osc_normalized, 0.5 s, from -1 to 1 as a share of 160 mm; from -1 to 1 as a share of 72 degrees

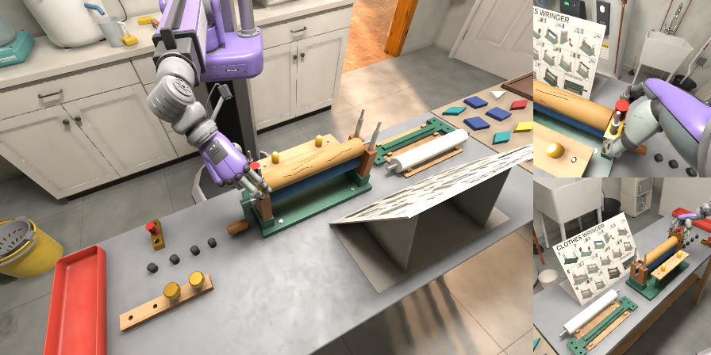R 643 196 180, -18 42 -89, 92 40 0, 79, tips 14 0 122, 24 93 122, 6 93 123, -8 28 65, -16 31 57. Base. Camera 991 240 586, -65 -4 -76, 2 100 -7

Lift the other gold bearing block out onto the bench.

[0.007, -0.002, 0.159, 0.002, 0.000, 0.000, -0.37, 0.008, 0.002, 0.001, 0.000, 0.000, 0.000, 0.000, 0.000, 0.000, 0.000, 0.000, 0.000, 0.000, 0.000, 0.000, 0.000, 0.000, 0.000]
